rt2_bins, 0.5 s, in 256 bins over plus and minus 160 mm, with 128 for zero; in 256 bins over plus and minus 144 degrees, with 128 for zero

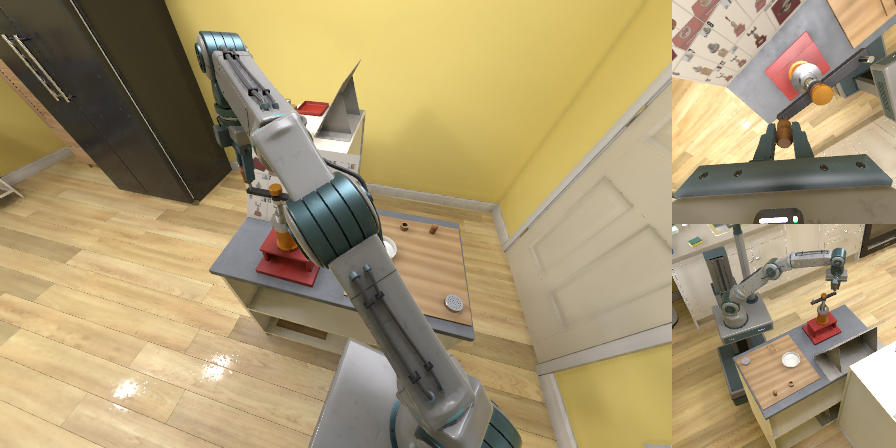R 330 556 1148, -11 6 -99, -48 -88 0, 22. Camera -4 181 1464, 62 26 -74, 39 -92 0

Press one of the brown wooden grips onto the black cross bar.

0 128 127 125 128 128 128 230
